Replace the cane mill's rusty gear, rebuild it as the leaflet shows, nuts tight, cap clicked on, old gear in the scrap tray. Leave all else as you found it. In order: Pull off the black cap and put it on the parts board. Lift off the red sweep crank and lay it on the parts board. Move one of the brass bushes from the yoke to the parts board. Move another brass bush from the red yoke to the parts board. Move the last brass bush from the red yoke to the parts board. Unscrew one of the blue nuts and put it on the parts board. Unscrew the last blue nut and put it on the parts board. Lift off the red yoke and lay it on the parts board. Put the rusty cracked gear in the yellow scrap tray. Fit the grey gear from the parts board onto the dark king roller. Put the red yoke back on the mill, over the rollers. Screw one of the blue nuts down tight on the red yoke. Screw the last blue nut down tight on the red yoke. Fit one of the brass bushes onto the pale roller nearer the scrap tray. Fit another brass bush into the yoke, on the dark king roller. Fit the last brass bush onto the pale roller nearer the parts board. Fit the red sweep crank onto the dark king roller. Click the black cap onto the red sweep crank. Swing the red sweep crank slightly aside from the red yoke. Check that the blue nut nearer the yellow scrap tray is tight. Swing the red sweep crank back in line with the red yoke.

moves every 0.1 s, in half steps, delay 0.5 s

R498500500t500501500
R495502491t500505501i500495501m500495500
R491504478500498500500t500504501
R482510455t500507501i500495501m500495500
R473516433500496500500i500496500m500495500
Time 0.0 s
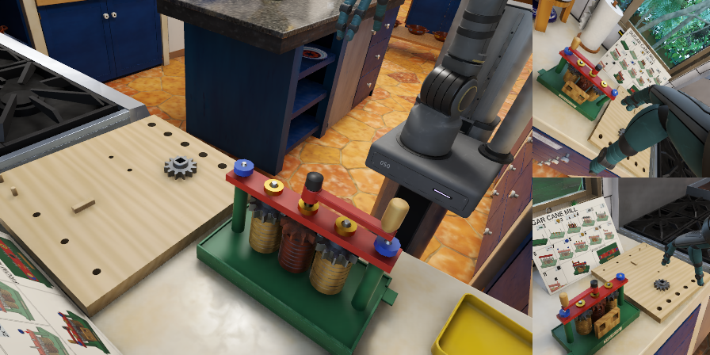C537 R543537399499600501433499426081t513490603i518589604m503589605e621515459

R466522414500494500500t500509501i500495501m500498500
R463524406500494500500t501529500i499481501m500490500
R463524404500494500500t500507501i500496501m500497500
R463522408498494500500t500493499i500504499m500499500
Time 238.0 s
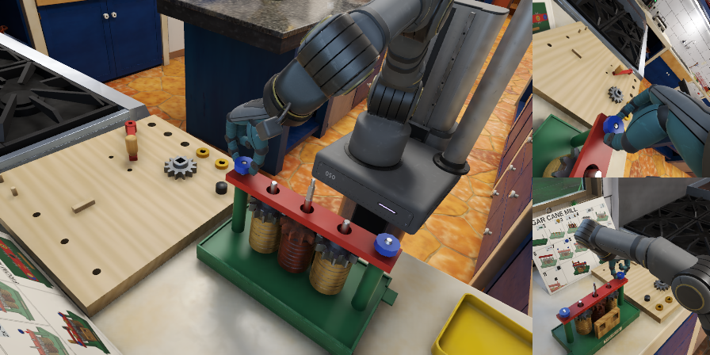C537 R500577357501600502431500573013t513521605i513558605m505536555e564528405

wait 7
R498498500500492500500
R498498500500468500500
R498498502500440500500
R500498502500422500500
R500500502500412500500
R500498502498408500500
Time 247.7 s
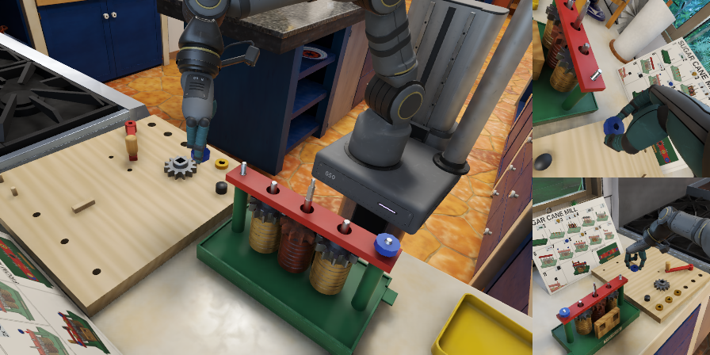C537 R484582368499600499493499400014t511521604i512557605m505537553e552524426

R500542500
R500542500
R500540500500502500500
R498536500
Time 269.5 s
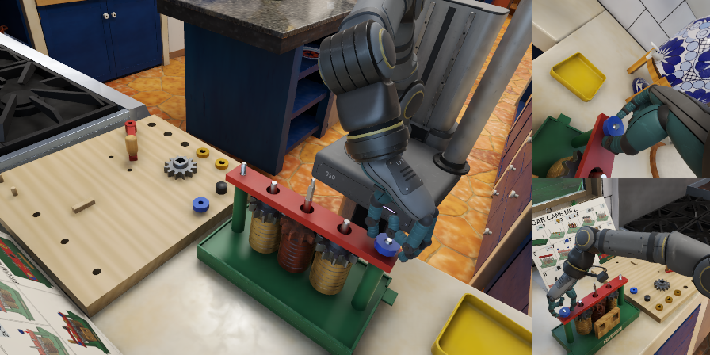C537 R546578325499600499559500419020t513517605i513562605m505536562e556526415

R498498500500576500500i500499500
R500498500500572500500
R500498500500568500500
R500500500500566500500
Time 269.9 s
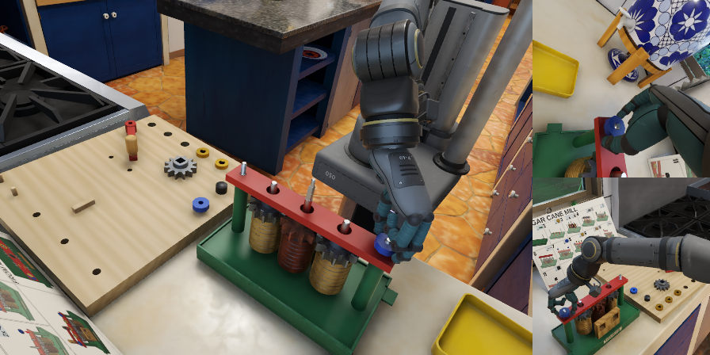C537 R546578325499600500517500401020t513517605i513562605m505536562e566520421

R498498500500568500500
R498498500500572500500
R496498499500576502500
R496500499500576502500
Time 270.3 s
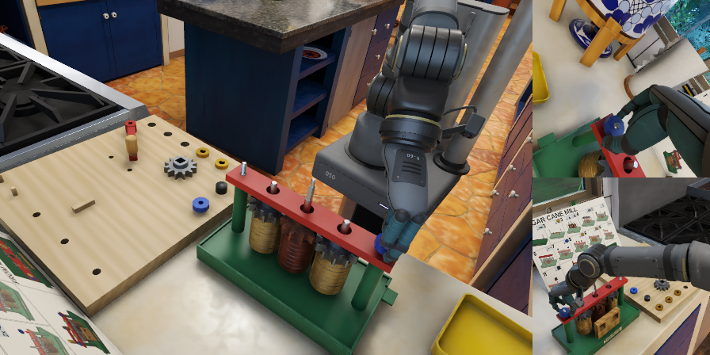C537 R546578325499600501472500404019t513517605i513561605m505536562e573517424

R496500499500576502500
R498500500500576500500
R498500500500576500500
R498500500500576500500
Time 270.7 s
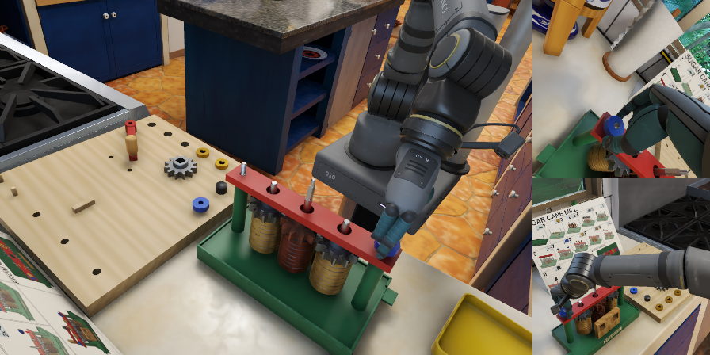C537 R546578325499600502436501424019t513517605i513561605m505536562e576517423

R498500502500576502500
R500500502500576502500
R500500502500576500500
R500500500502574500500
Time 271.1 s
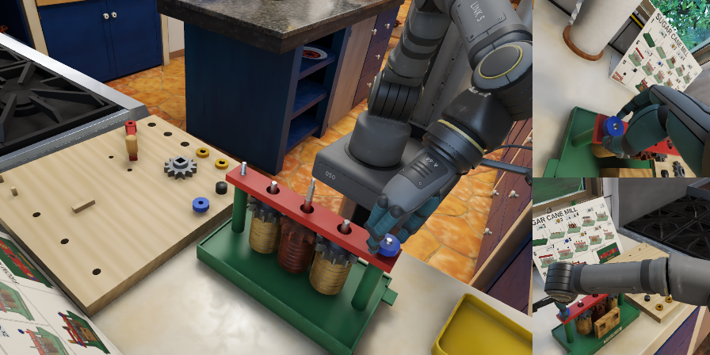C537 R546578324500600502408500461019t513517605i513561605m505536562e576520416

R498500500502560500500
hold
R498500502500514500500
hold
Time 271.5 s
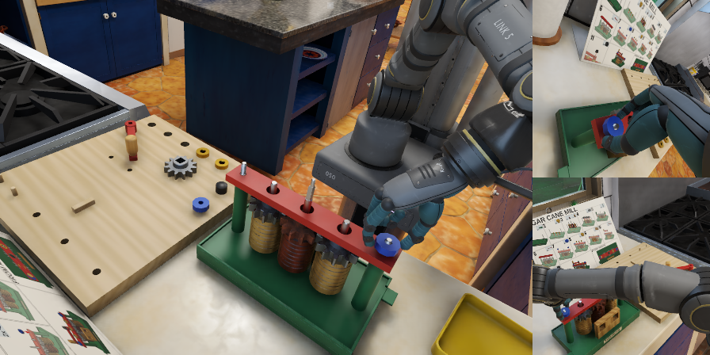C537 R546578324500600502400500506019t513517605i513561605m505536562e577525405

hold
hold
hold
hold
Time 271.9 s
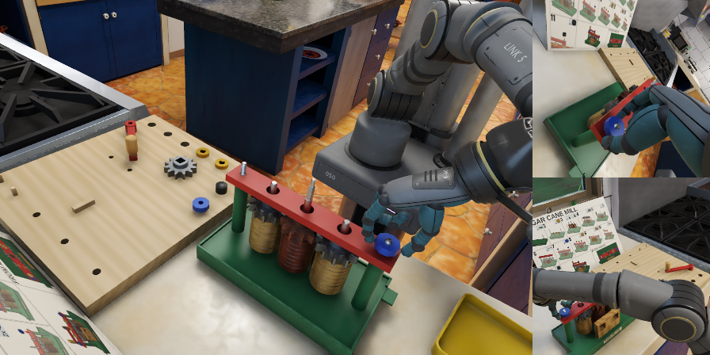C537 R546578324500600502407499538019t513517605i513561605m505536562e577533395

Rt500505500i500495500
hold
Rt500505500i500495500
Rt500501500i500498500
Rt500506498i501493498m500500499
Rt501511497i502488497m500500497
Rt501514496i502486496
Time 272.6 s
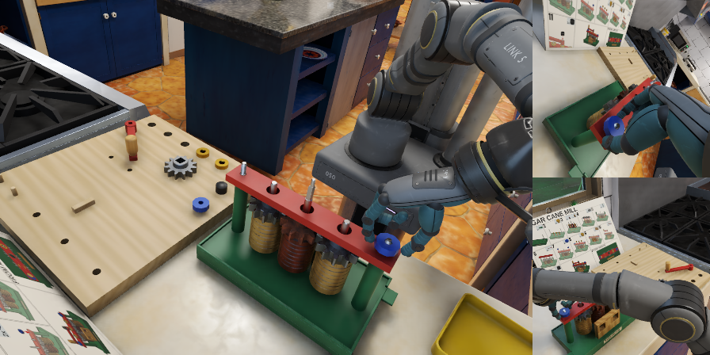C537 R546578324500600502408499539019t513517605i513561605m505536562e577533395

R498498502m500500497
Ri502486496m500500497
hold
Rm500500497
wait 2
Rm500500498
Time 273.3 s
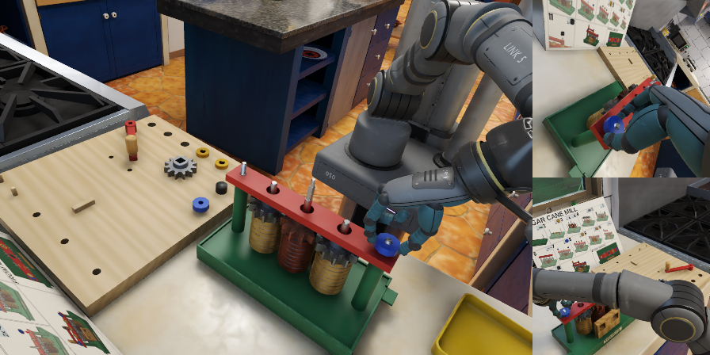C537 R546578324500600502408499539013t513521604i513558605m506537559e577533395

hold
hold
Rm500501499
hold
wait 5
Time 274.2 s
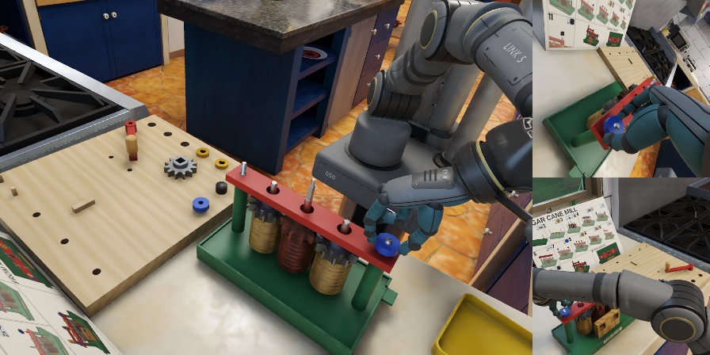C537 R546578324500600502408499539014t513521604i513557605m506537553e577533395

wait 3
R498498502500486500500
R498498502500460500500
R498498502500438500500
R498498502500428498500
R498498502500422498500
R498498502498414498500
R500498502498408500500
R500498502498406500500
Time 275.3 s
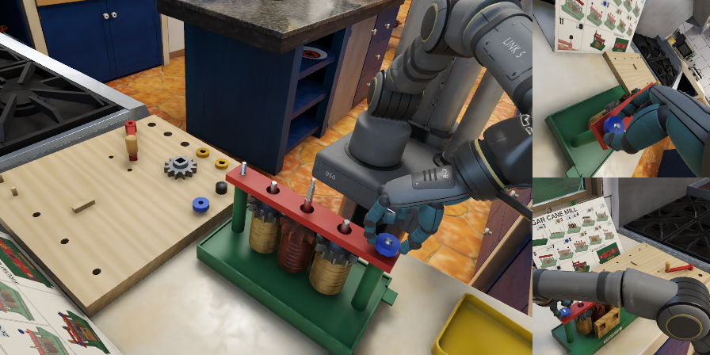C537 R546578324500600502403499526014t513521604i513557605m506538553e577531397

R500498500500404500500
R500498502500404498500
R498498500498408498500
R498498500498420498500
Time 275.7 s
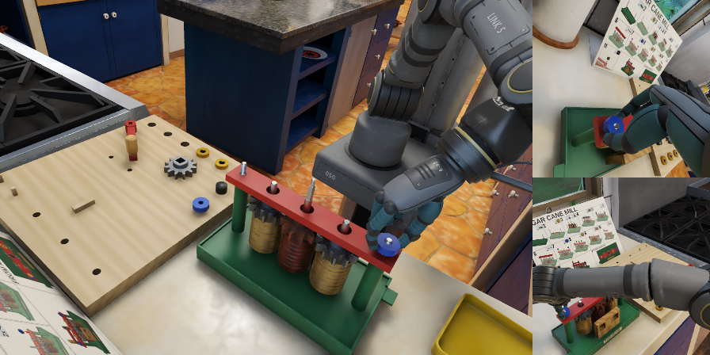C537 R546578324500600502403500477014t513521604i513557605m506538553e577523409

R498496500498430500500
R498498500498436500500
R498498500500434500500
R498498502500426500500
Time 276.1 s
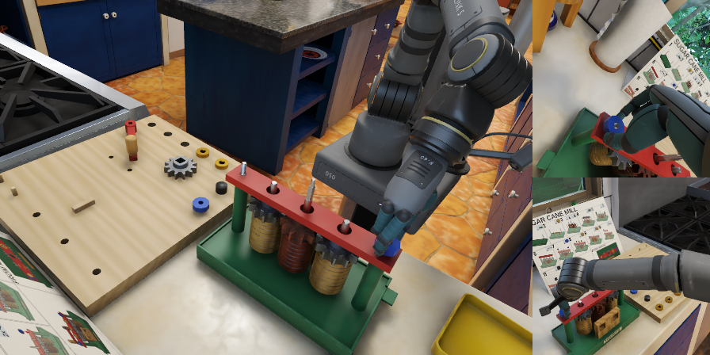C537 R546578325498600502432500427013t514522604i513558605m506538553e576518420

R498498502500414500500
R498498500500406498500
R498498500500402498500
R498498500498400498500
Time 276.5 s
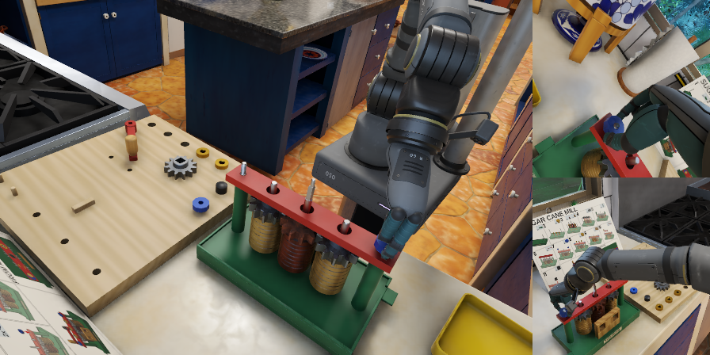C537 R546578325498600500469500405013t514521604i513558605m506538553e574517424

R498498500498402498500
R498498502498408498500
R500500502500416500500
R500500502500422500500
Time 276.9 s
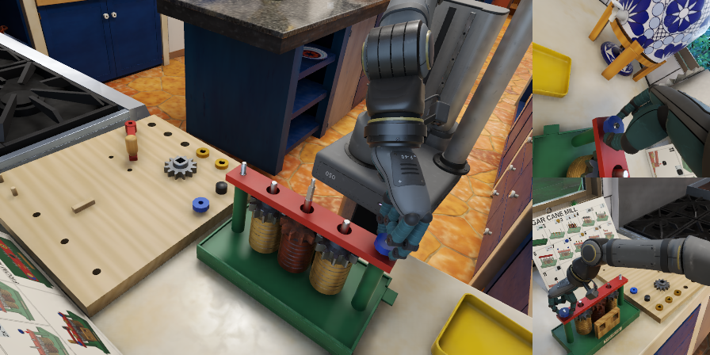C537 R546578325498600500512500401013t514522604i513558605m506538553e568519422

R500500502502428500500
R498500502502450500500
R498500502500474500500
hold
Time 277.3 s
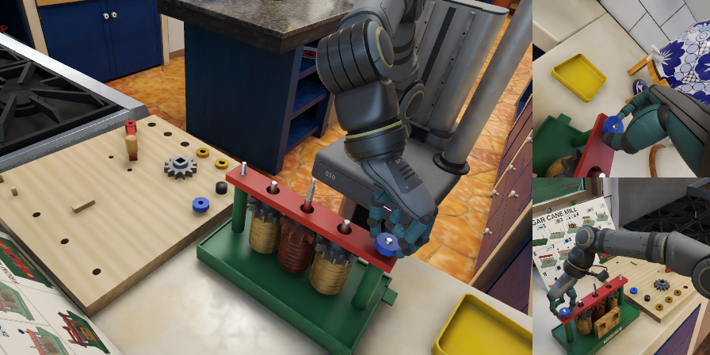C537 R545577325500600498570499429014t514521604i513557605m506538553e557526414

hold
hold
Rt499513497m500500499
R498498502
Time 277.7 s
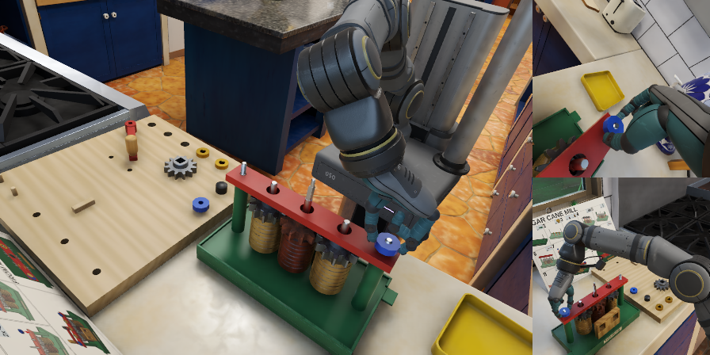C537 R545578325500600498592499460014t514521604i513557605m506538553e550535405

hold
R498496502
hold
hold
R498498502
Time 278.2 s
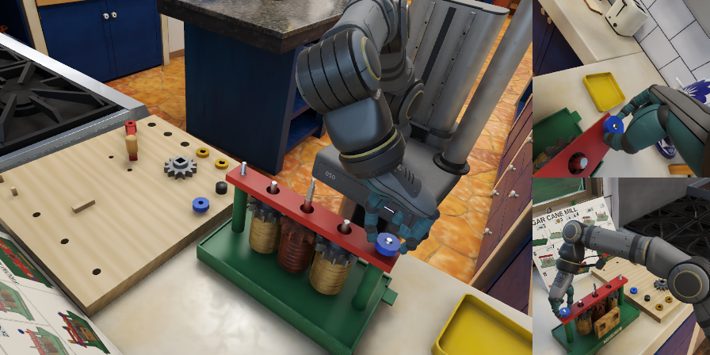C537 R545578325500600498592499462014t514521604i513557605m506538553e550536404

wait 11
R500500502
hold
hold
hold
hold
Rt500509498i501490498
Rt500503500i500497500
Rt500499500i500501500
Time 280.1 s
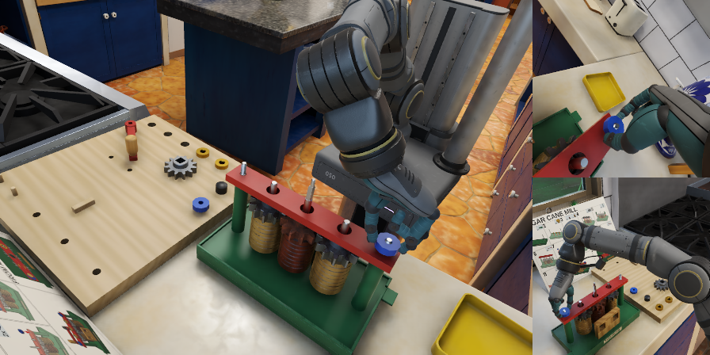C537 R545578325500600498592499462013t513521604i513557605m506538552e550536404

Rt500499500i500501500
Rt500498500i500502500
hold
hold
Rt500499500m500500501
Rt500499500m500499505
hold
Ri500501500m500500505
Rm500500505
Rm500500505
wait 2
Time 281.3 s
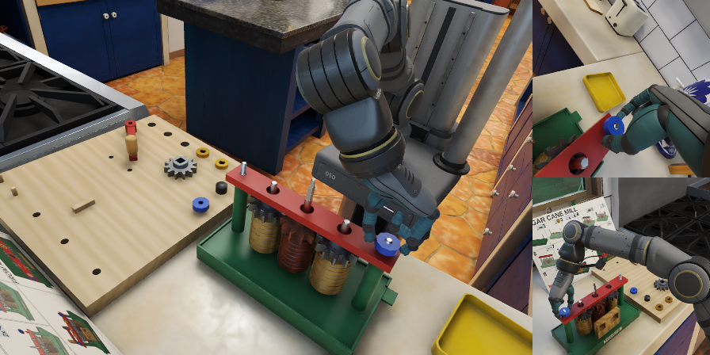C537 R545578325500600498592499462018t513518605i513560606m506537555e550536404

hold
hold
hold
hold
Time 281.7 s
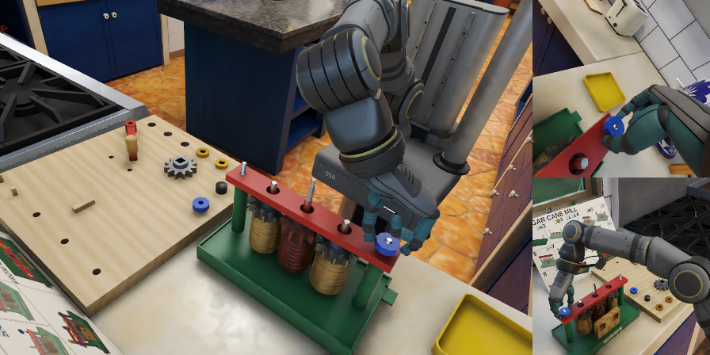C537 R545578325500600498592499462018t513518605i513561606m506536561e550536404

hold
R498498500500506500500
R498498500500526500500
R500498500500550500500
R500498502500566500500
R500498502500572500500
R498500502500574500500
R498500502500574500500
R498498502500576500500
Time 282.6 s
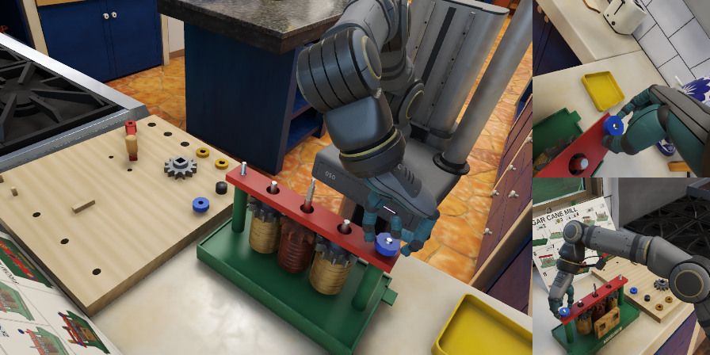C537 R545578325500600498591499458018t513518605i513561606m506537562e550535405

R498498502500576502500
R500498502500576502500
R500498502500576502500
R500498500500576500500
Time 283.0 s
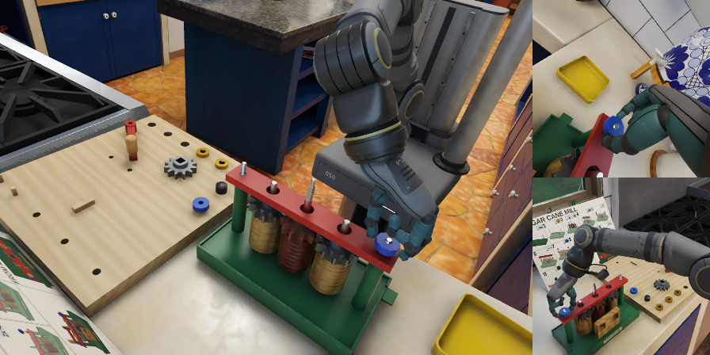C537 R546578325499600499565499424019t513518605i513561606m506537562e557526414

R500498500500574500500
R500498500500570500500
R500498500500568500500
R498500500500566500500
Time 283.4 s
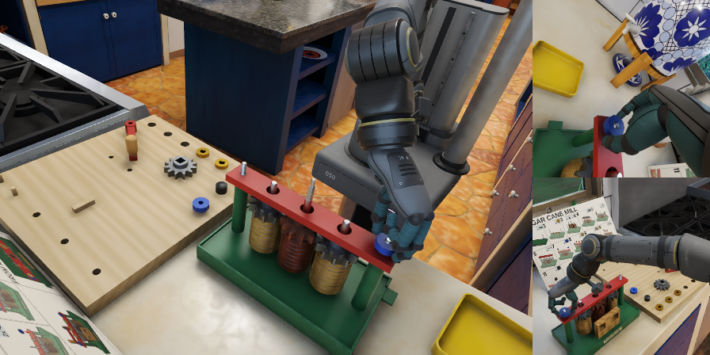C537 R546578325498600499524500403019t513518605i513561606m506537562e566520421

R498500500500566500500
R498500500500568502500
R498498500500572502500
R498498500500576502500
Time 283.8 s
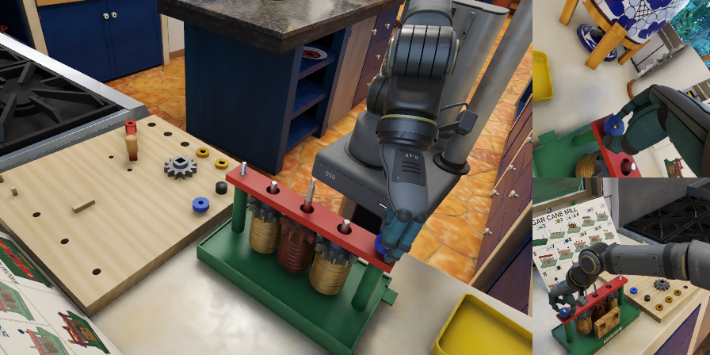C537 R546578325498600501479500402019t513518605i513561606m506537562e573517424

R496498499500578500500
R498498500500578500500
R498500500500576500500
R498500500500576502500
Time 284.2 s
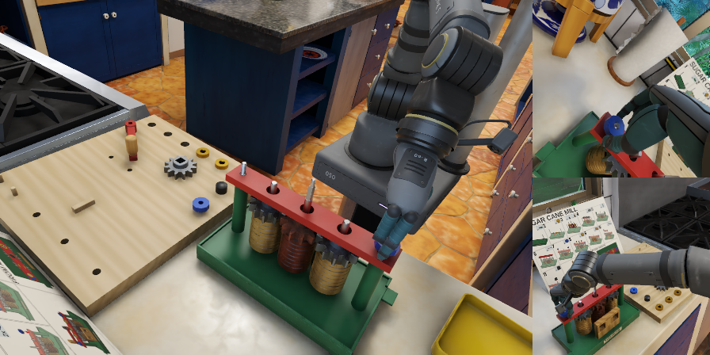C537 R546578325499600501443500418019t513518605i513561606m506537562e576517423

R498500500500576502500
R498500500500576502500
R498500500500574500500
R498500500500572500500
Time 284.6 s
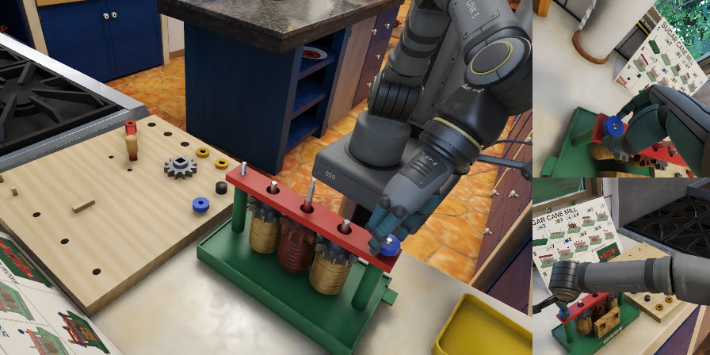C537 R546577325499600502412500453019t513518605i513561606m506537562e577519416

R500500500502564500500
R500500502502544500500
hold
hold
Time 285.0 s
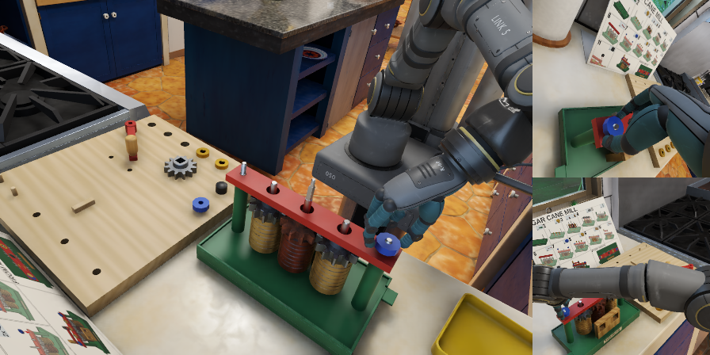C537 R546577324499600502400500497019t513518605i513561606m506537562e577525406

hold
hold
hold
hold
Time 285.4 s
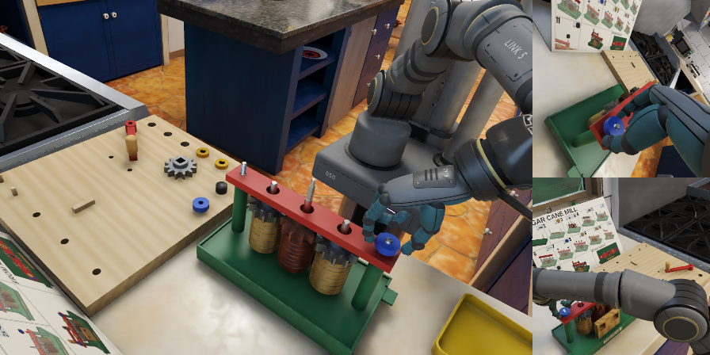C537 R546578324500600503407499536019t513518605i513561606m506537562e577533395

Rt500504500i500496500
R498500502t500506500i500494500
Ri500494500
Rt500501499i500497499
Rt500506498i501493498m500500499
Rt501512497i502488497m500500497
Rt501514496i502486496
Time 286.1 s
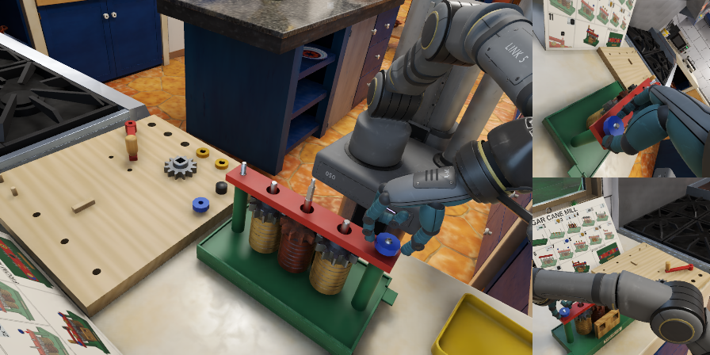C537 R546577324500600503408499538018t513518605i513561606m506537562e577533395

Rt501514497i502486496m500500497
Rm500500497
hold
Rm500500497
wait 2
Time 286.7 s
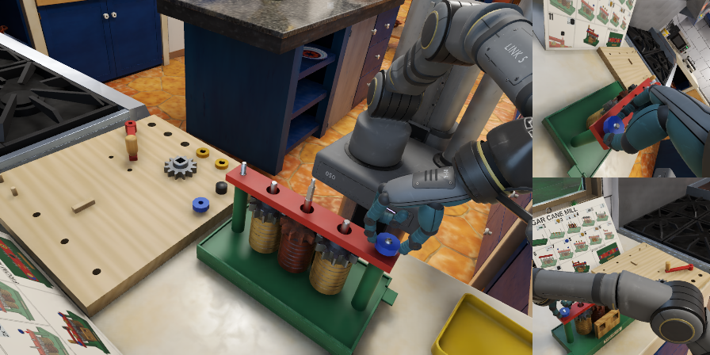C537 R546578324500600503408499538013t513521604i513558605m506537559e577533395

Rm500500498
hold
hold
Rm500501499
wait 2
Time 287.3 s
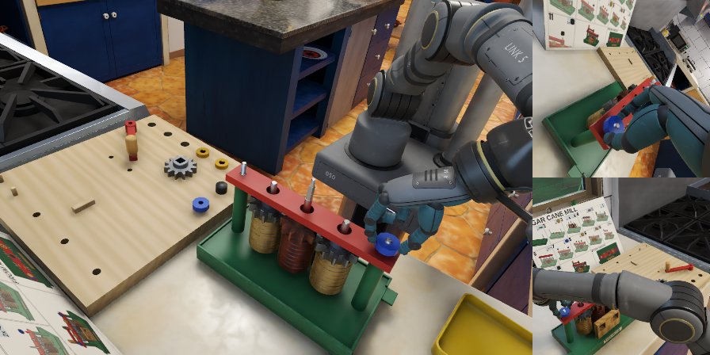C537 R546578324500600503408499538013t513521604i513557605m506537555e577533395

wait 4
R498498502500494500500
R498498502500472500500
R498498502500448500500
R498498502498432500500
R498498502498424500500
R498498502498416500500
R498498502500410500500
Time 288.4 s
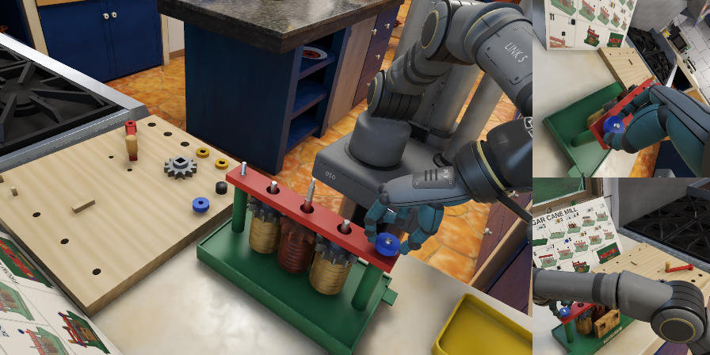C537 R546578324500600503407499536014t513521604i513557605m506538553e577533395

R498498502500406498500
R498498502500406498500
R498498502500404498500
R500498502498406500500
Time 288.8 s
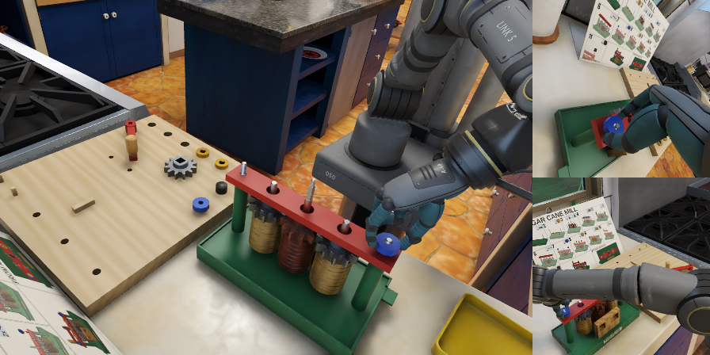C537 R546578324499600502400499503014t513521604i513557605m506538553e578525405

R498498500498416500500
R498498500498426500500
R498498500500434498500
R498498500500436498500
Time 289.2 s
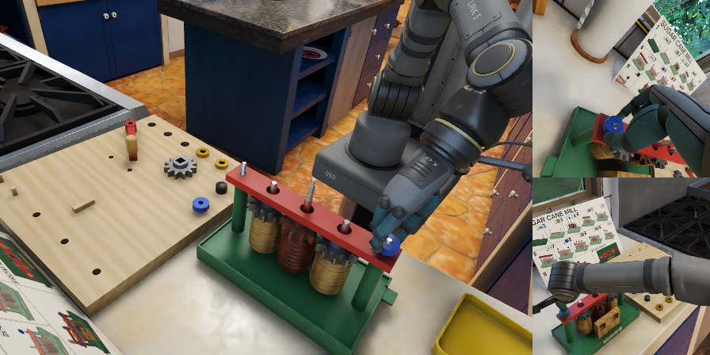C537 R546578325499600502418500443014t514521605i513557605m506538553e577519417

R498500502500430498500
R498500502498418500500
R498500502498408500500
R498498500498402500500
